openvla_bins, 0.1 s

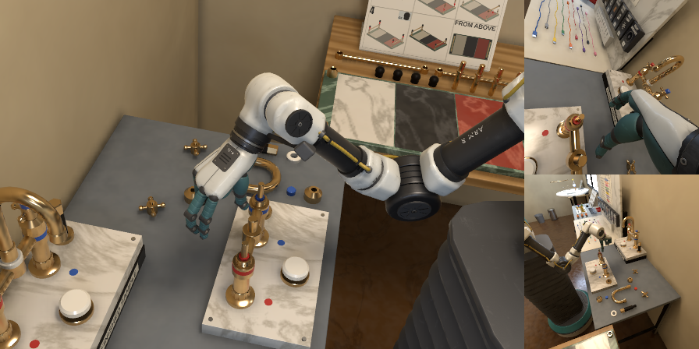R -68 73 969, -8 72 69, -75 41 -52, 82, tips 14 -2 124, 23 93 126, 6 97 125, -10 40 66, -22 39 59. Base. Camera 938, 8 -72 -69

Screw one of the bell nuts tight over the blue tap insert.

121 122 138 127 132 132 183 128 128 128 129 123 127 128 123 128 128 128 128 128 128 128 128 128 128
